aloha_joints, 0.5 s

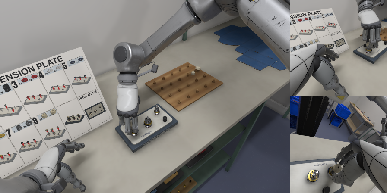R joints 105 45 -128 89 -14 56 60, 546 -82 77, 1 1 -100, -69 72 0, 35, tips 14 25 134, 26 76 135, 6 76 135, -11 43 71. L joints 62 75 -72 117 -106 26 -133, 533 127 78, -6 -45 -89, -91 40 -14, 104, tips 9 10 133, 25 -112 135, 6 -113 135, -11 -113 131. Torso joints 680. Base. Camera 189 160 601, 56 -47 -68, -67 -74 -4
[1.089, 1.307, -1.253, 2.047, -1.856, 0.456, -2.329, 1.00, 0.009, 0.010, 0.133, 0.025, -0.112, 0.135, 0.006, -0.113, 0.135, -0.011, -0.113, 0.131, 1.841, 0.792, -2.242, 1.562, -0.239, 0.985, 1.049, 0.34, 0.014, 0.025, 0.134, 0.026, 0.076, 0.135, 0.006, 0.076, 0.135, -0.011, 0.043, 0.071, 0.680, 0.000, 0.000, 0.000]

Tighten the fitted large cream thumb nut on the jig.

[1.089, 1.307, -1.253, 2.048, -1.856, 0.456, -2.329, 1.00, 0.009, 0.010, 0.133, 0.025, -0.112, 0.135, 0.006, -0.113, 0.135, -0.011, -0.113, 0.131, 1.835, 0.629, -2.202, 1.359, -0.416, 1.361, 0.683, 0.33, 0.014, 0.024, 0.134, 0.026, 0.077, 0.135, 0.006, 0.075, 0.135, -0.011, 0.044, 0.071, 0.680, 0.000, 0.000, 0.000]
